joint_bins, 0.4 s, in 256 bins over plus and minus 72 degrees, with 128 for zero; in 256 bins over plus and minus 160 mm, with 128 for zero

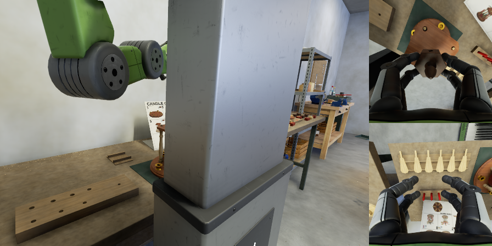R joints 70 0 79 39 110 159 -50, 241 -631 1020, 0 0 -100, 0 100 0, 46, tips 18 -31 147, 18 31 146, -18 31 146, -18 -31 146. L joints -61 11 81 23 116 151 -61, 321 -235 1048, 1 1 -100, 51 -86 0, 41, tips 19 28 146, 18 -29 146, -18 -28 146, -18 29 146. Torso joints 748. Base. Camera -285 276 1160, 72 -66 -22, -67 -74 5

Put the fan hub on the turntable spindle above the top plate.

128 128 128 128 128 128 128 95 128 128 128 128 128 128 128 128 128 128 128 128 128 127 125 131 130 125 130 54 128 128 128 128 128 128 128 128 128 128 128 128 128 128 128 128
